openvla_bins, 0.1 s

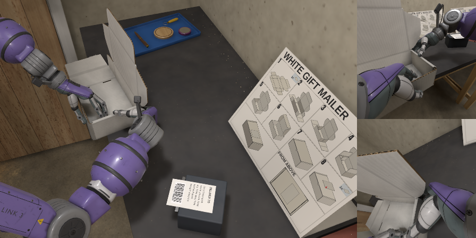R -153 -27 1016, -73 -16 67, 69 -15 71, 62, tips 16 -6 124, 15 98 125, 6 44 75, -10 40 66. L -301 1 1033, 9 92 38, -97 17 -19, 48, tips 21 -43 124, 25 -104 125, 4 -107 126, -13 -107 121. Base. Camera 1615, 0 -68 -74

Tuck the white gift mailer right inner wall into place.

128 126 128 121 121 130 113 128 128 128 128 128 128 128 128 128 128 128 128 128 128 128 128 128 128 127 128 128 128 128 128 128 128 128 128 128 128 128 128 128 128
